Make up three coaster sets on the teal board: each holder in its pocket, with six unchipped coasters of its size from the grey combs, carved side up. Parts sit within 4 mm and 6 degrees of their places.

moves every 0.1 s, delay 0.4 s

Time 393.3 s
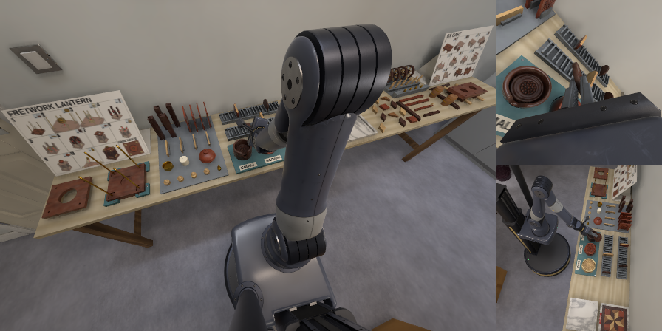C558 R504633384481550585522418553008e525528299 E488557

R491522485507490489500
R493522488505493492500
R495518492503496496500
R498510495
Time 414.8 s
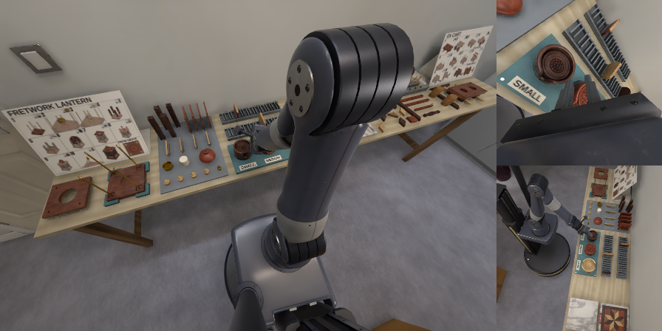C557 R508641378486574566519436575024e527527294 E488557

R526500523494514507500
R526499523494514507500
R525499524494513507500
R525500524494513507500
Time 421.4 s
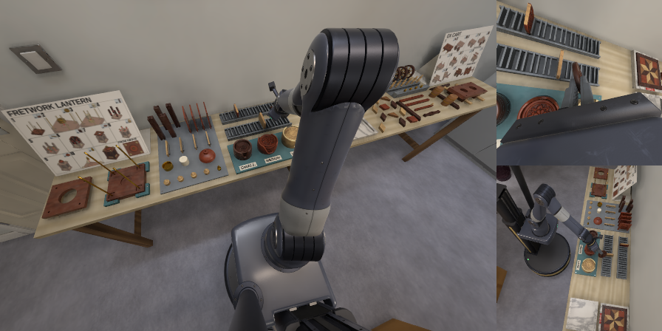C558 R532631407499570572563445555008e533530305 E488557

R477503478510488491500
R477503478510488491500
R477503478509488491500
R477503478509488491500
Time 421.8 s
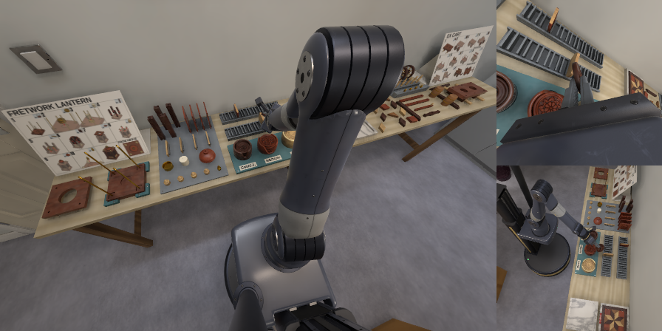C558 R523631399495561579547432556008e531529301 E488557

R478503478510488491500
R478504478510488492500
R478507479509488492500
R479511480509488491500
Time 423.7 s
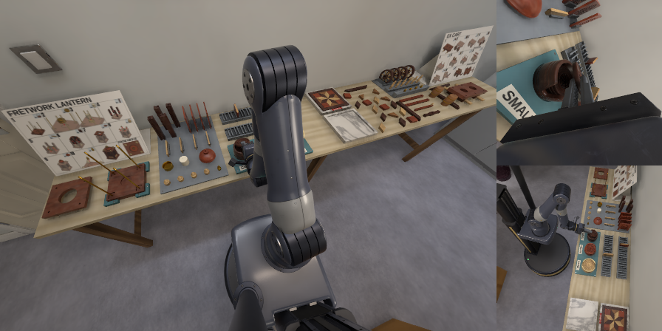C558 R495647372470534589489406532008e513542321 E488557

R501503499
R501504498
R501503499
R501503499
R501503500
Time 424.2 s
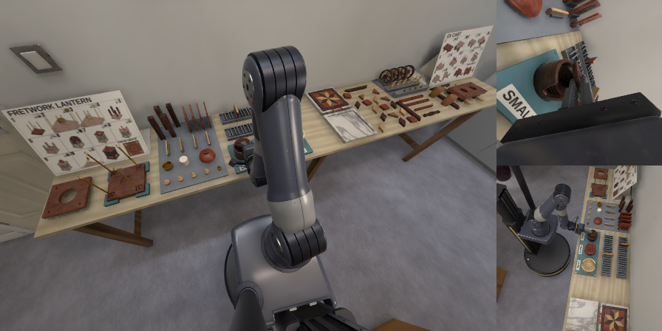C558 R496647372470534589489406532008e512543322 E488557

R500503500
R500503500
R500503499
R501503500
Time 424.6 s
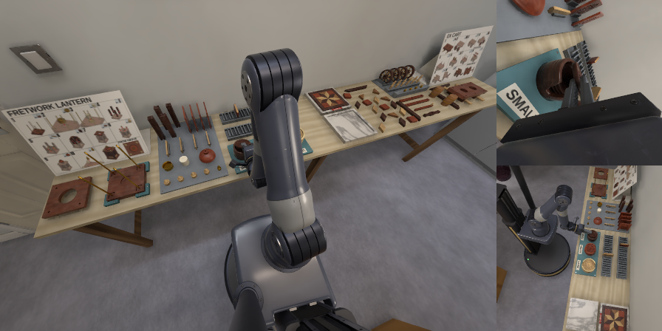C558 R496649372470534589489406532008e512545324 E488557

R501502500
hold
hold
R500500500500500500514
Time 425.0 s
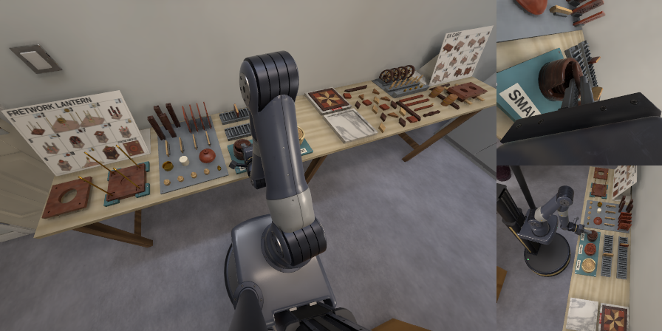C558 R496651372470534589489406532008e511546326 E488557

R500500500500500500509
hold
R501499499
hold
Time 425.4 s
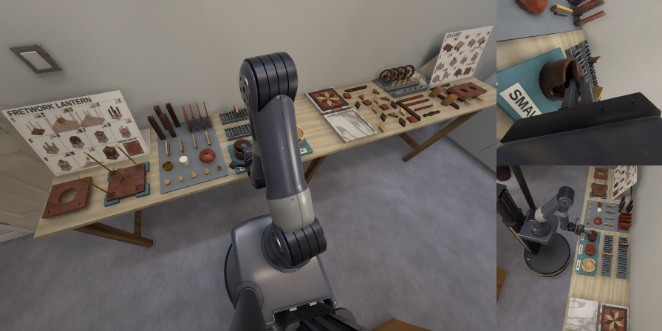C558 R496651372470534589489406532008e511547326 E488557

hold
R501500500494500498500
R501501500487500495500
R501501499485500495500
R500502499485500495500
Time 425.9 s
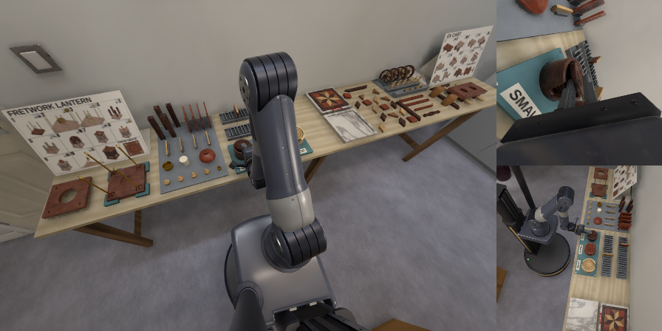C558 R496651372470534589489406532017e511547326 E488557

R500502500485500495500
R501500499485500495500
R502497496491500497500
R503495493
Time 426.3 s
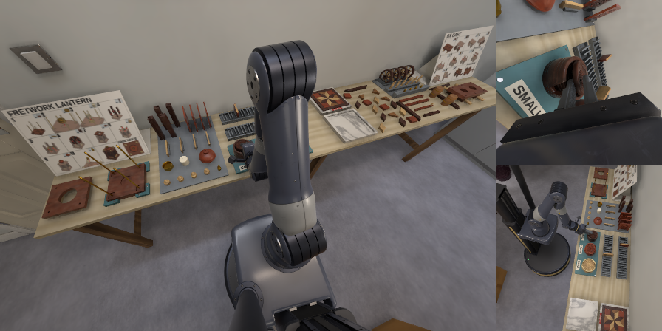C557 R496652372473551582484414548017e515539317 E488557

R503494492499500500500
R504492492
R504492491
R503491491
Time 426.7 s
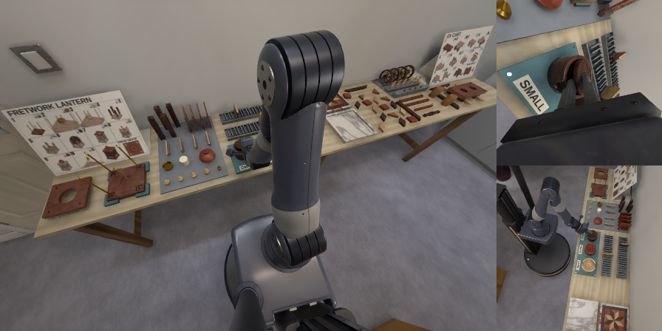C557 R496651371476565572479424561017e519532307 E488557

R503492491
R503493491
R502495495
hold
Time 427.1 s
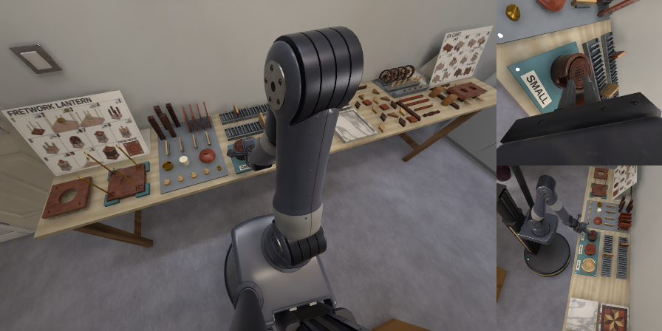C557 R497647367476565572479424562017e521529300 E488557

hold
R506495502496500498540
R511491504492501496540
R516490508489501494540
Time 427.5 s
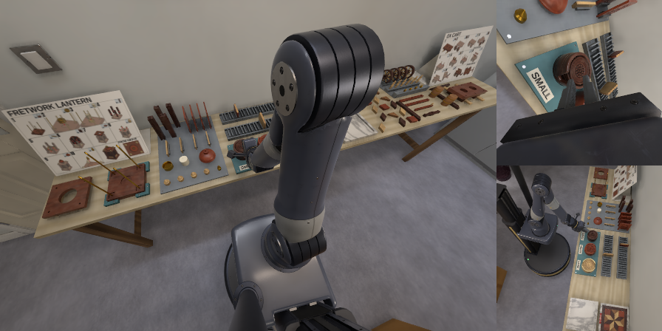C557 R498645365476565572479424562017e522528296 E488557

R520492512486501493540
R522495515484502493540
R522499517484502494540
R523501519483502494540
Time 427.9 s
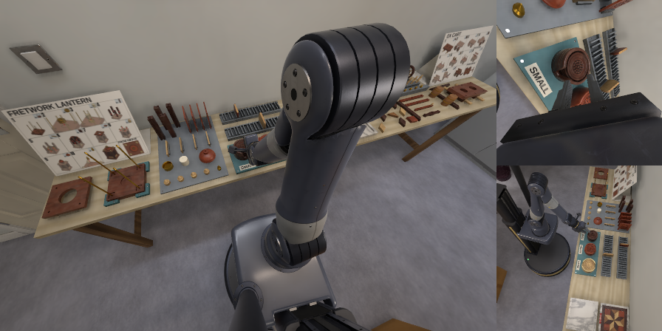C557 R501643366479572567477430568035e525526292 E488557

R523501518483502494540
R522500517484501495534
R521500517484500495500
R520501516483500496500
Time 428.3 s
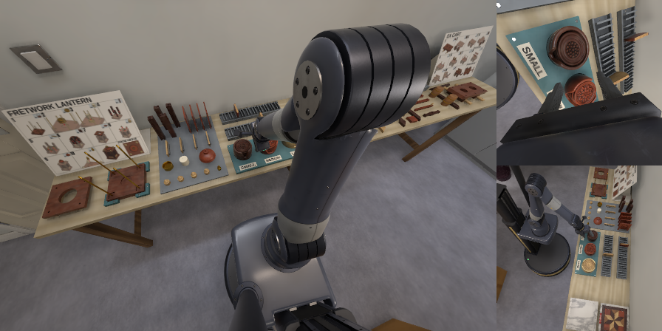C557 R510642373488587548473450582071e528526291 E488557

R518502515483500496500
R513506511484499497500
R508511507485499497500
R505516504490499498500
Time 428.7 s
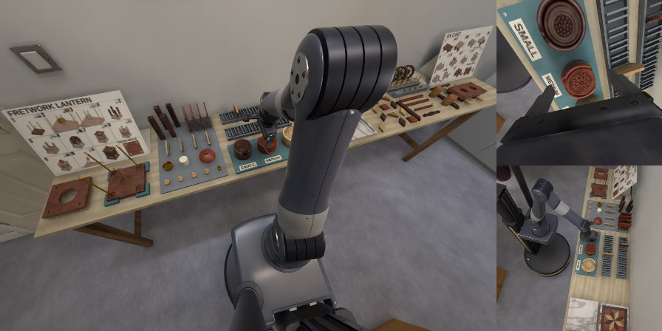C558 R520642382496598522470478593110e529530305 E488557

R503517503
R502511501
hold
hold
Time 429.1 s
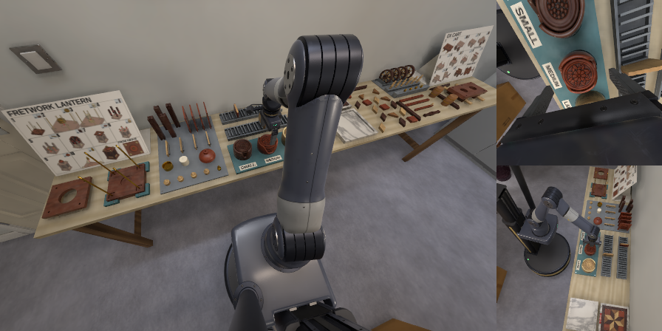C558 R524645385500600502469498595110e529536315 E488557

hold
hold
R500504499
R501510499
R501515499
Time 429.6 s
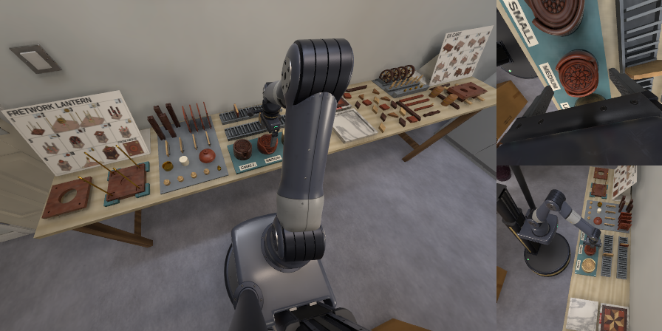C558 R525650386500600500468500595110e529539320 E488557

R502518498
R501519499
R500519500
R500519500
R500518499
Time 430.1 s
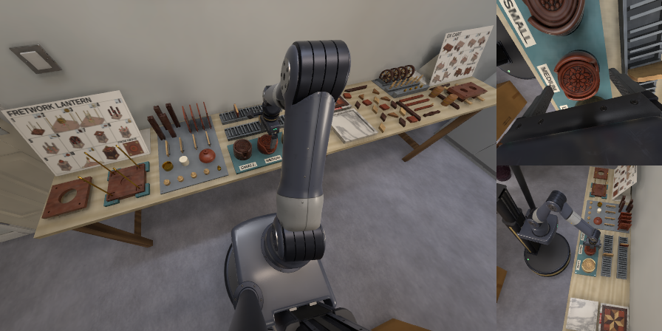C558 R525654386500600500468500595110e529540322 E488557

R501514499
R500509499
R500504499
hold
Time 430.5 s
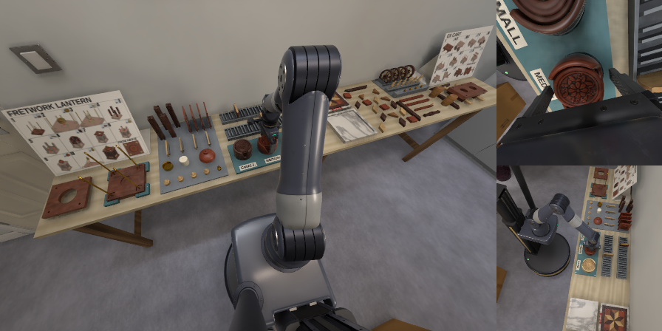C558 R525662386500600500468500595110e529544326 E488557

hold
R501500500500500500497
hold
R500499499500500500497
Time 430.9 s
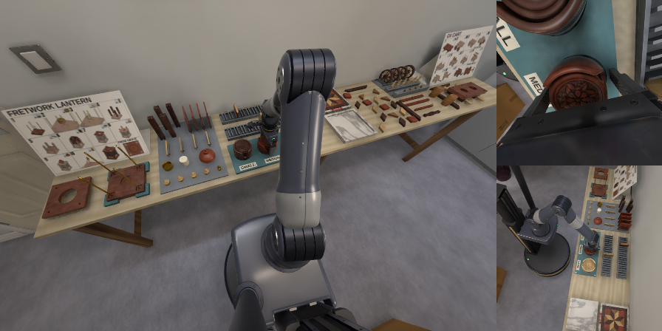C558 R525667386500600500468500595110e529546329 E488557

R500499499
R500499499500500500497
hold
R501499500501500500497
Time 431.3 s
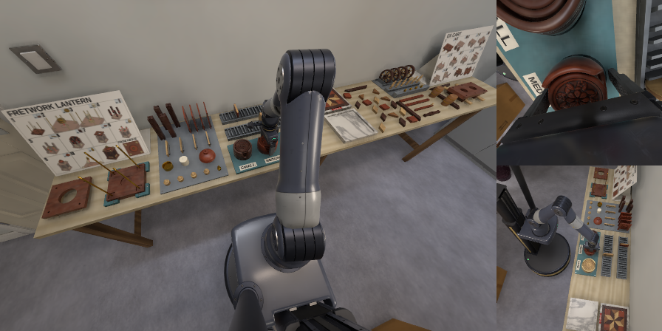C558 R525667386500600500468500595104e529546329 E488557

hold
R500500499500500500497
R500500499
hold
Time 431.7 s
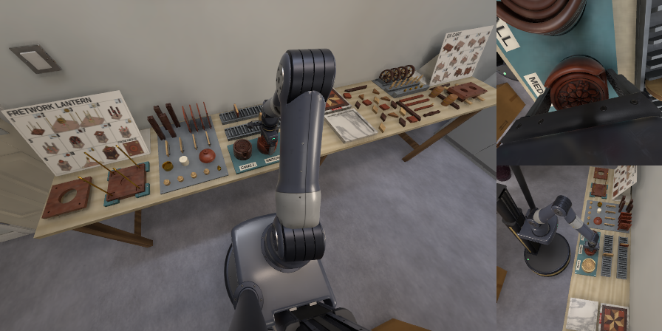C558 R525667386500600500468500595099e529546329 E488557

hold
R501500499
hold
hold
R501500499500500500507
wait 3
R500498500
R500496500
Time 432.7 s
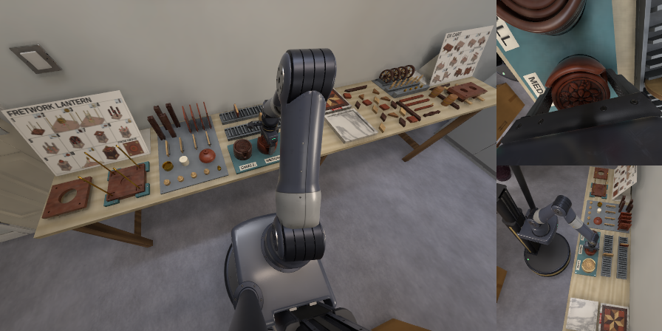C558 R525667386500600501469499595104e529546329 E488557

R501494500
R501494500
R501496500
R500498499
hold
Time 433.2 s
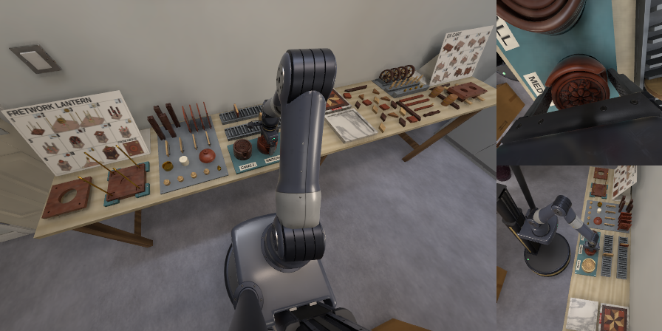C558 R525666386500600501469500595105e529545328 E488557

hold
hold
R501499500500500500496
hold
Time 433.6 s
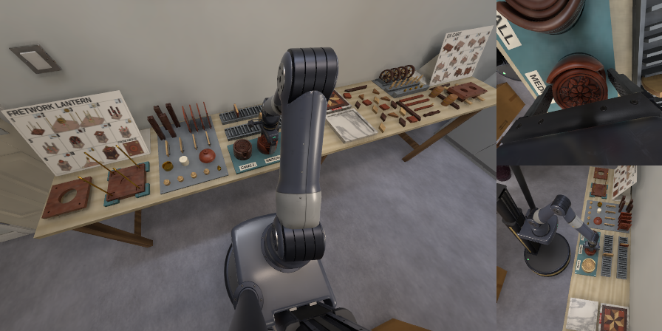C558 R525665386500600501469499595105e529545328 E488557

R500499499500500500496
hold
R500500499500500500496
hold
R501499500500500500496
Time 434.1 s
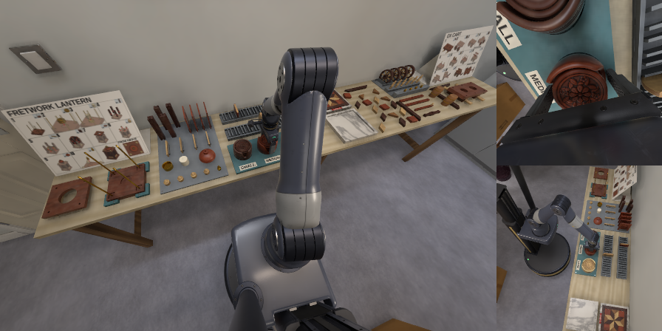C558 R525665386500600501469500595098e529545328 E488557

hold
R500500499500500500496
R500500499
R500499499500500500496
